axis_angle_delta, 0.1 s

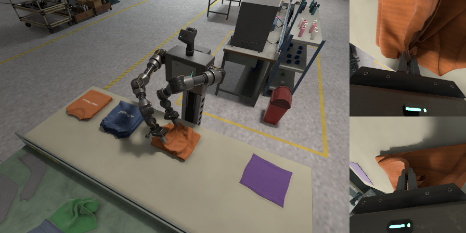R 578 121 893, -5 52 -85, 2 -85 -53, 5. L 391 111 896, 2 53 -85, 6 -85 -53, 6. Base. Camera 1239 618 2016, -59 -37 -72, -54 84 2

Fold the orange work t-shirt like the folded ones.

right position: 0.0 -0.4 0.0; gripper: 0.0
left position: 0.0 -0.3 -0.2; gripper: 0.5
base: 0.0 0.0 0.0
